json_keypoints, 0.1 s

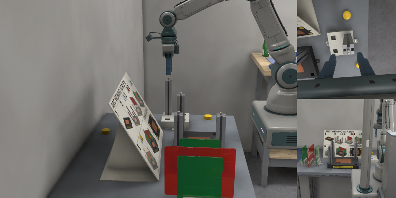R 552 -49 242, -1 0 -100, -4 -100 0, 46. Base. Camera 495 1586 619, 9 -95 -30, -100 -9 -2
{"arm": {"points": [552.8, -49.2, 361.8, 553.3, -16.3, 241.8, 550.8, -82.0, 241.8]}, "base": [0.0, 0.0, 0.000]}

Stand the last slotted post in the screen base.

{"arm": {"points": [553.5, -57.3, 331.7, 554.4, -24.7, 211.7, 551.8, -90.5, 211.8]}, "base": [0.1, 0.0, 0.000]}
